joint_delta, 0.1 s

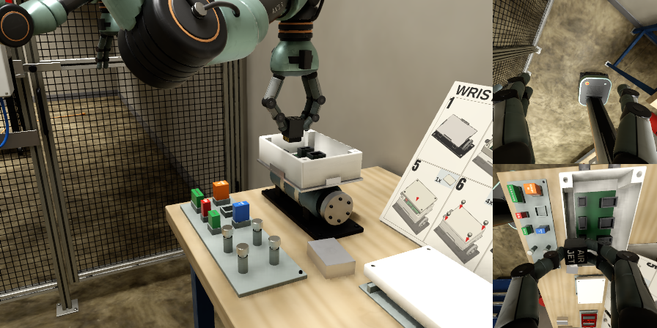R joints 5 31 104 32 -107 37, 435 -376 192, 0 0 -100, 87 -49 0, 25, tips 0 -21 144, 12 22 146, -12 22 147. L joints 28 9 87 9 -115 89, 547 297 242, 0 0 -100, 0 -100 0, 126, tips 0 75 145, 12 -74 147, -12 -74 147. Torso joints 932. Base. Camera -212 -764 384, 74 57 -34, 61 -80 -1

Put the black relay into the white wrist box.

R540514436507518467485t500531483i500473488m500472488 L500500501500500500500 B500500500
